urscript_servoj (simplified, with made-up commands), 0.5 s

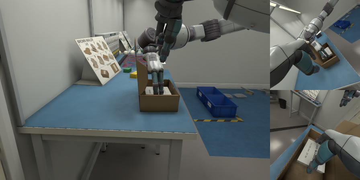R joints 97 21 -76 62 106 -71 -59, 820 13 59, -9 0 -100, -6 100 0, 108, tips 22 -6 154, 30 123 156, 6 123 155. L joints 91 45 -48 78 107 -78 -62, 824 239 255, 14 -19 -97, -7 98 -21, 16, tips 22 -33 153, 23 -84 155, 8 -54 93. Torso joints 450. Base. Camera 870 829 332, 6 -94 -32, -100 -7 0
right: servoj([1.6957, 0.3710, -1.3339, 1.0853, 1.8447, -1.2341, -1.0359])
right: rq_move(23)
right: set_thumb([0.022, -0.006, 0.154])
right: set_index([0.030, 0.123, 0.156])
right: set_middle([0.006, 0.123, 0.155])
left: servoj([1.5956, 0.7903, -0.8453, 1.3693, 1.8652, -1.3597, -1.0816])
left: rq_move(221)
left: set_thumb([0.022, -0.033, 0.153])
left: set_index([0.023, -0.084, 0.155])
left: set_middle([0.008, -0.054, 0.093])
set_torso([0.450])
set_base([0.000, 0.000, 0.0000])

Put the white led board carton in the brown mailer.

right: servoj([1.6652, 0.3590, -1.3424, 1.0554, 1.8372, -1.2075, -1.0714])
right: set_index([0.030, 0.124, 0.156])
left: servoj([1.5941, 0.7892, -0.8460, 1.3673, 1.8653, -1.3595, -1.0830])
left: rq_move(220)
left: set_middle([0.008, -0.055, 0.093])
set_torso([0.451])
set_base([0.000, 0.000, -0.0001])
